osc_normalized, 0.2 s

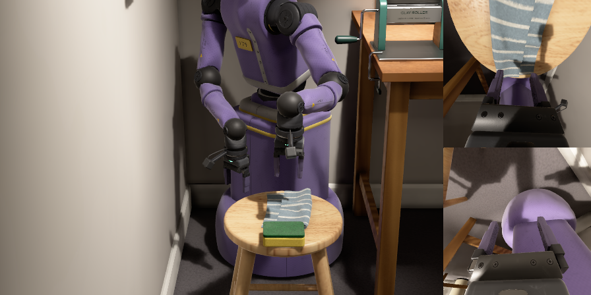R 270 86 367, -1 0 -100, 0 -100 0, 68. L 376 396 545, 1 -2 -100, 62 -79 2, 46. Camera 1545 1502 1302, -60 -70 -39, -75 66 -3

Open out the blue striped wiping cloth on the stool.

[0.002, -0.003, -0.101, 0.000, 0.000, 0.000, -1.00, 0.000, -0.003, -0.105, 0.000, 0.000, 0.000, -0.35]
